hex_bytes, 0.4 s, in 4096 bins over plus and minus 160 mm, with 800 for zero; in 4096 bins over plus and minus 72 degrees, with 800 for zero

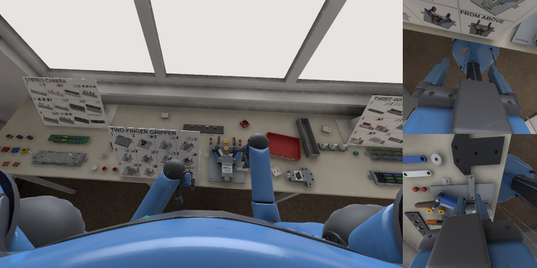R 221 793 304, 0 100 0, 7 0 -100, 26. L -92 775 187, 0 100 0, 100 0 -7, 94. Base. Camera 886, 0 86 52, 100 0 0

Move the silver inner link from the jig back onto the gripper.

82285A99E8037FD8B7B8C800800800800800800007800800800
